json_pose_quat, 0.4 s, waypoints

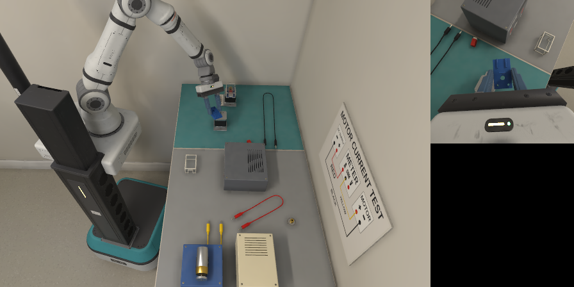R 245 -440 139, -44 -34 -83, -71 70 9, 39. Base. Camera -666 -679 1045, 62 16 -77, 26 -97 1
{"arm": {"position": [0.245, -0.440, 0.139], "rotation": [0.285, 0.382, -0.876, 0.072], "gripper": 0.039}, "base": [0.000, 0.000, 0.000]}

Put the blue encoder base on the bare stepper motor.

{"arm": {"position": [0.332, -0.444, 0.129], "rotation": [0.308, 0.169, -0.935, 0.047], "gripper": 0.000}}
